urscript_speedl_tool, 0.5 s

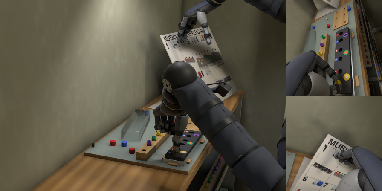R 174 187 1406, 0 100 0, -74 0 68, 96, tips 15 -12 123, 21 106 124, 4 106 125, -13 107 122, -28 104 102. L 91 394 974, 0 100 0, 7 0 -100, 0, tips 15 -37 125, 16 -58 125, 7 -44 65, -10 -42 57, -22 -41 52. Camera 446, 1 27 96, 100 -3 0

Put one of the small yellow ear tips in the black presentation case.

speedl(in_tool([0.000, 0.000, 0.000, 0.00, 0.00, 0.00]), a=5) # right
rq_move(0) # right
set_thumb([0.000, 0.000, 0.000]) # right
set_index([0.000, 0.000, 0.000]) # right
set_middle([0.000, 0.000, 0.000]) # right
set_ring([0.000, 0.000, 0.000]) # right
set_little([0.000, 0.000, 0.000]) # right
speedl(in_tool([-0.001, 0.000, 0.011, 0.00, 0.00, 0.00]), a=5) # left
rq_move(255) # left
set_thumb([0.000, 0.000, 0.000]) # left
set_index([0.000, 0.000, 0.000]) # left
set_middle([0.000, 0.000, 0.000]) # left
set_ring([0.000, 0.000, 0.000]) # left
set_little([0.000, 0.000, 0.000]) # left
